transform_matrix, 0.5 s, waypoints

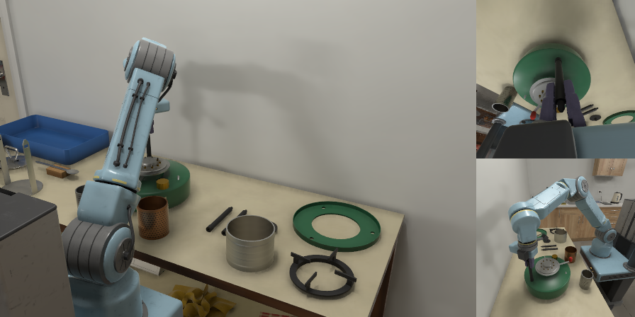R 574 280 171, 0 0 -100, 86 -50 0, 12. Camera -472 -569 668, 81 41 -41, 46 -89 1
matrix: 0.505 0.863 0.002 0.574 0.863 -0.505 0.000 0.280 0.001 0.002 -1.000 0.171; gripper: 0.012

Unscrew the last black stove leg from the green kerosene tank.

matrix: -0.492 0.871 0.001 0.574 0.871 0.492 0.002 0.274 0.001 0.002 -1.000 0.170; gripper: 0.000
